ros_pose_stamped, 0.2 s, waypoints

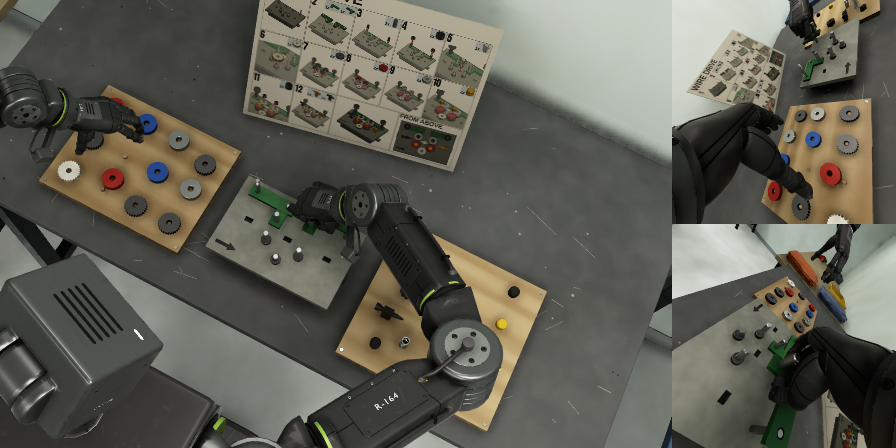R 510 -75 86, 3 0 -100, -3 100 0, 9, tips 14 24 91, 15 54 92, 5 38 53, -8 36 47, -18 35 43. L 450 281 144, 0 0 -100, -71 71 0, 81, tips 13 10 103, 18 -89 104, 3 -90 105, -11 -90 102, -24 -88 86. Base. Camera 34 -251 1396, 35 10 -93, 46 -89 8
right_pose: {position: {x: 0.5098, y: -0.0752, z: 0.0862}, orientation: {x: -0.017, y: 1.000, z: 0.002, w: 0.015}}
right_gripper: {position: 0.0094}
right_thumb: {thumb_x: 0.0145, thumb_y: 0.0239, thumb_z: 0.0906}
right_index: {index_x: 0.0146, index_y: 0.0541, index_z: 0.0916}
right_middle: {middle_x: 0.0053, middle_y: 0.0377, middle_z: 0.0529}
right_ring: {ring_x: -0.0081, ring_y: 0.0362, ring_z: 0.0469}
right_little: {little_x: -0.0182, little_y: 0.0347, little_z: 0.0427}
left_pose: {position: {x: 0.4501, y: 0.2812, z: 0.1439}, orientation: {x: 0.382, y: -0.924, z: 0.000, w: 0.001}}
left_gripper: {position: 0.0806}
left_thumb: {thumb_x: 0.0127, thumb_y: 0.0104, thumb_z: 0.1033}
left_index: {index_x: 0.0177, index_y: -0.0891, index_z: 0.1042}
left_middle: {middle_x: 0.0033, middle_y: -0.0896, middle_z: 0.1052}
left_ring: {ring_x: -0.0105, ring_y: -0.0901, ring_z: 0.1021}
left_little: {little_x: -0.0237, little_y: -0.0880, little_z: 0.0857}
base: {forward: 0.0000, left: 0.0000, turn_left: 0.000}

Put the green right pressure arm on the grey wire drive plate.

right_pose: {position: {x: 0.5081, y: -0.0762, z: 0.0862}, orientation: {x: -0.018, y: 0.999, z: 0.019, w: -0.020}}
right_gripper: {position: 0.0000}
right_thumb: {thumb_x: 0.0154, thumb_y: 0.0354, thumb_z: 0.0855}
right_index: {index_x: 0.0166, index_y: 0.0435, index_z: 0.0864}
right_ring: {ring_x: -0.0082, ring_y: 0.0364, ring_z: 0.0466}
right_little: {little_x: -0.0176, little_y: 0.0339, little_z: 0.0433}
left_pose: {position: {x: 0.4500, y: 0.2810, z: 0.1441}, orientation: {x: 0.382, y: -0.924, z: 0.000, w: 0.001}}
left_thumb: {thumb_x: 0.0127, thumb_y: 0.0103, thumb_z: 0.1033}
left_index: {index_x: 0.0177, index_y: -0.0890, index_z: 0.1043}
left_middle: {middle_x: 0.0033, middle_y: -0.0895, middle_z: 0.1052}
left_little: {little_x: -0.0237, little_y: -0.0879, little_z: 0.0857}
base: {forward: -0.0002, left: 0.0002, turn_left: 0.000}
